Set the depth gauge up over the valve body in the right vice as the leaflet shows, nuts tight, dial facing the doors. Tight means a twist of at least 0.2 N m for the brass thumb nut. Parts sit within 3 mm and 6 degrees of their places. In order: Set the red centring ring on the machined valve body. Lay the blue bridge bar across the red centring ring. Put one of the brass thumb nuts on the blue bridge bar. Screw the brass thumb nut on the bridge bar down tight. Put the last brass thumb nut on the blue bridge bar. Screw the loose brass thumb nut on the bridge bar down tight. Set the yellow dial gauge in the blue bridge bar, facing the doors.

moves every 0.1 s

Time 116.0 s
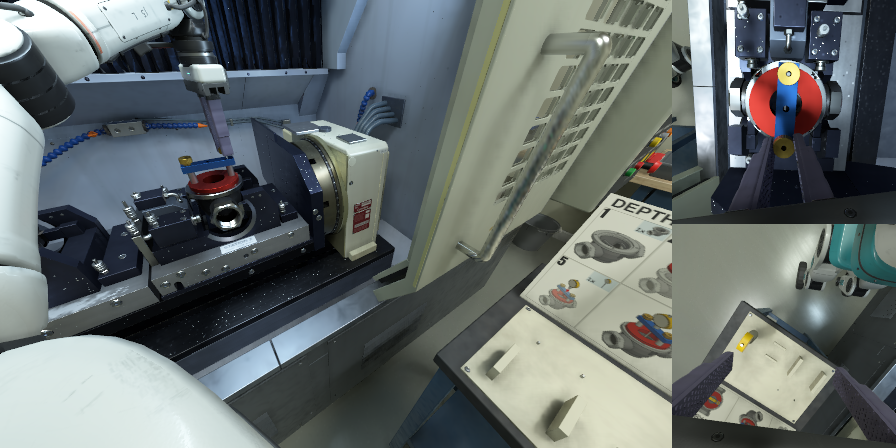C537 R592532242500600500414500552128e611496176 L431547385500600500432500573025e414503316

L500505500e496507502
L500504500e497505501
hold
hold
L500501500500524500500
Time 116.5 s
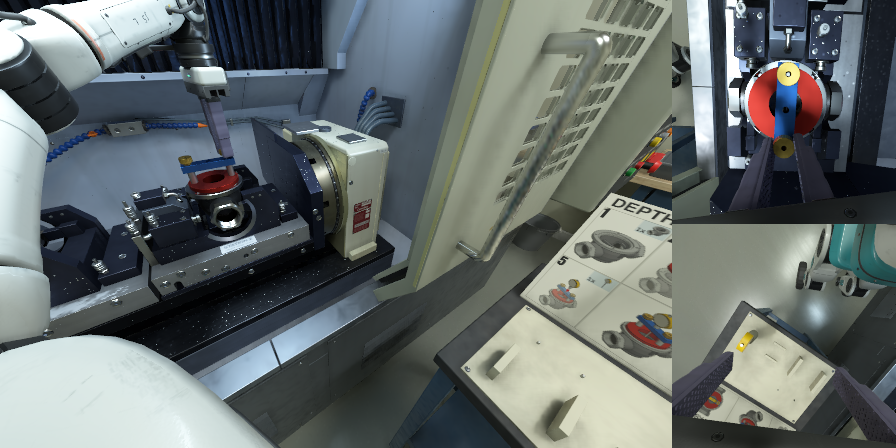C537 R592532242500600500414500552128e611496176 L431548385500600500435500576025e413505316

L500501500500548500500
L500501500500556500500
L500501500500556500500
L500501500500556500500
L500501500500556500500
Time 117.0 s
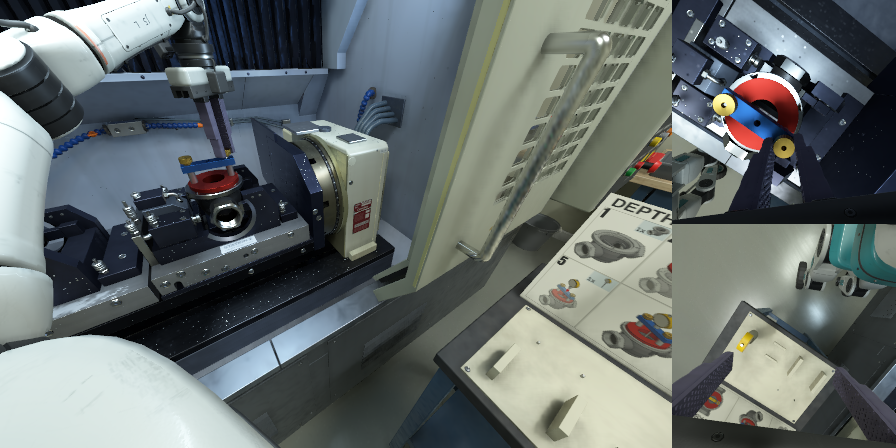C537 R592532242500600500414500552128e611496176 L431548385501600500534500594025e413507317

L500501500500556500500
L500501500500556500500e499499499
L500501500500556500500
L500501500500557500500
L500501500500557500500
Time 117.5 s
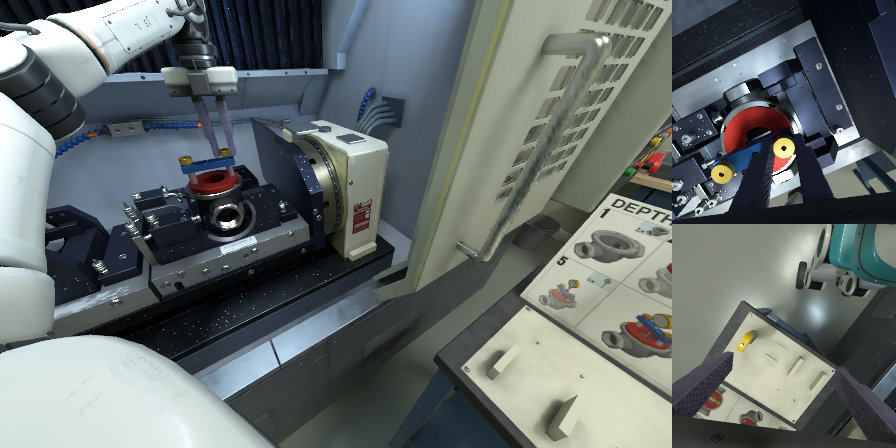C537 R592533242500600500414500552128e611496176 L431548385501600500599499515025e413507317

L500501500500556500500
L500501500500556500500
L500501500501556500500
L500501501500556500500
L500501501500556500500e501499500
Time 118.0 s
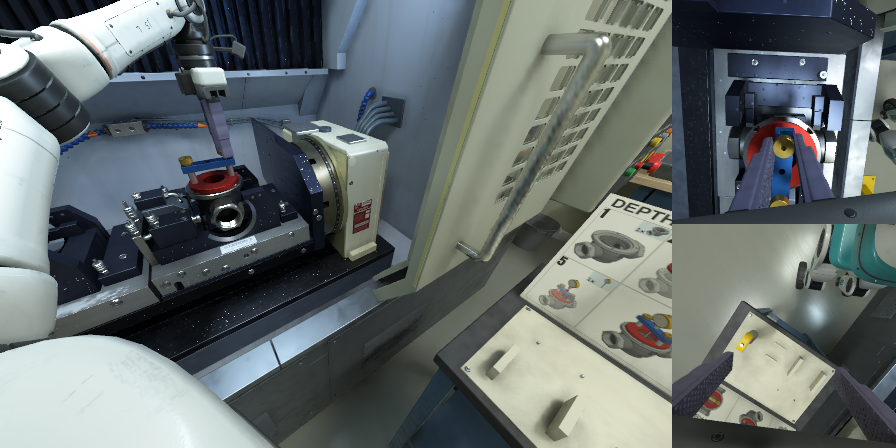C537 R592533242500600500414500552128e611496176 L431548385500600500561500421025e413509318

L500501501500556500500
L500501501500556500500
L500501501500556500500
L500501501500556500500
L500501501500556500500
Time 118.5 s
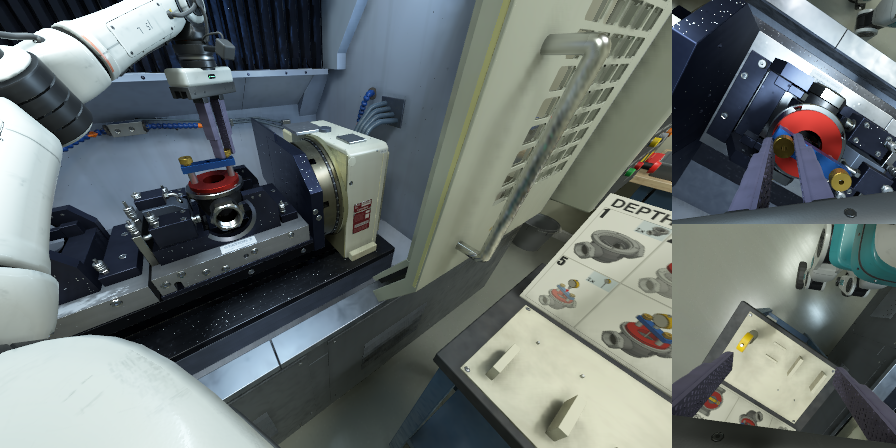C537 R592533242500600500414500552128e611496176 L431548385500600500460500408025e413509318

L500500501500556500500
L501500501500556500500e500499498
L501500500501557500500
L501500500500557500500
L501500500500552500500
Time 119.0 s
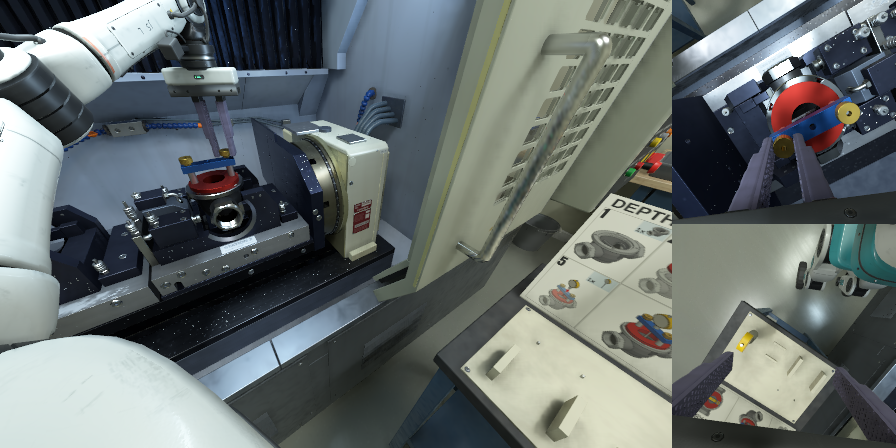C537 R592533242500600500414500552128e611496176 L431548385500600500400500490025e413510318

L501500500500532500500
L501500500500512500500
hold
hold
L501500500500499500510
L501500500500499500508
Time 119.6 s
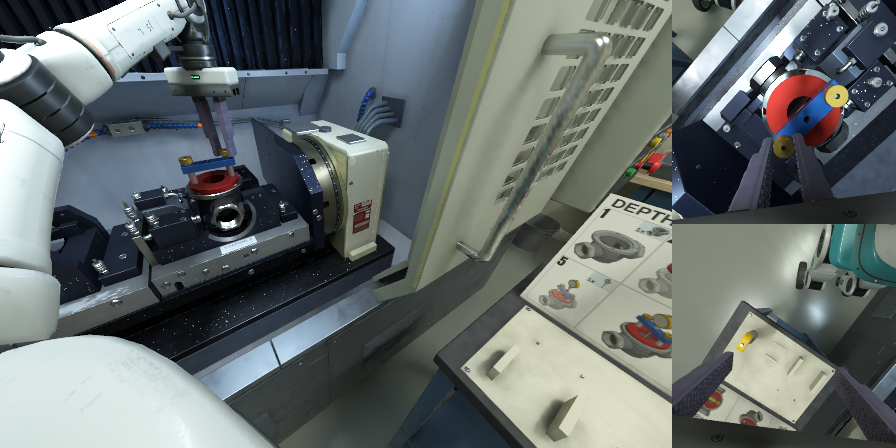C537 R592533242500600500414500552128e611496176 L431548385500600500400500509025e413510318

L501500500500500500500
hold
hold
hold
L499501500500496500500
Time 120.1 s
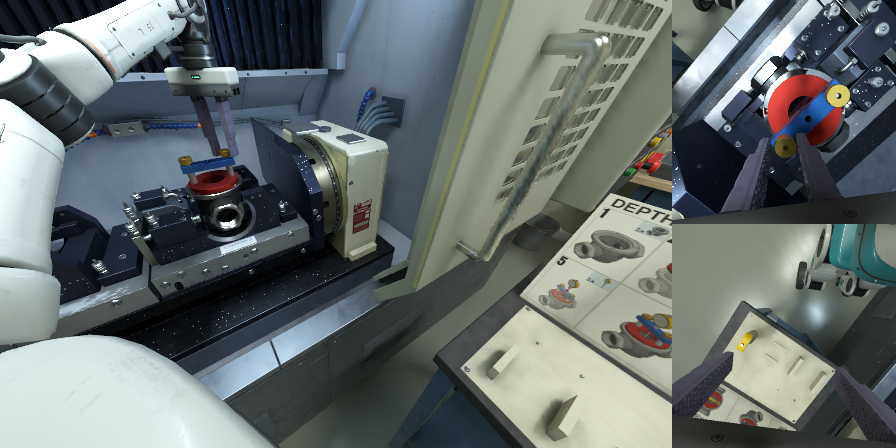C537 R592533242500600500414500552128e611496176 L431548385500600500400500509033e413510318

L499501500500475500500
L500500500500453500500
L500499500500443500500e500497498
L500500500500441500500
L500500500500441500500
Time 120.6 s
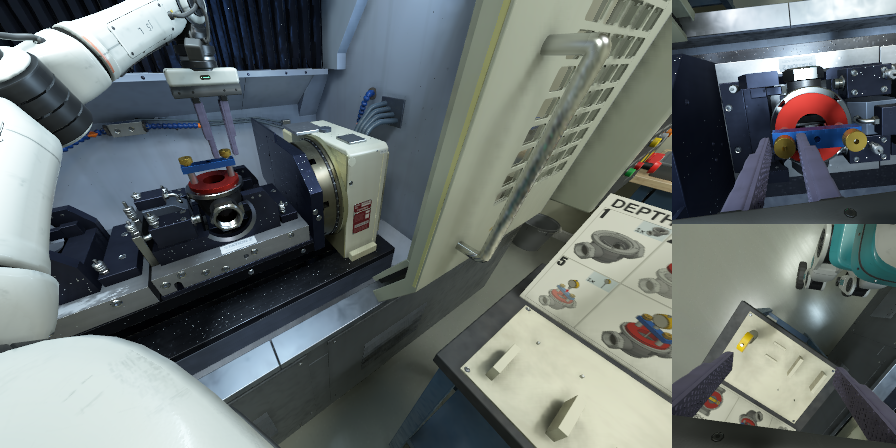C537 R592533242500600500414500552128e611496176 L431548385500600500418500443033e413509318

L500500500500441500500
L500500500501441500500
L500500500501441500500e499497498
L499499500500441499500
L500499500500442499500
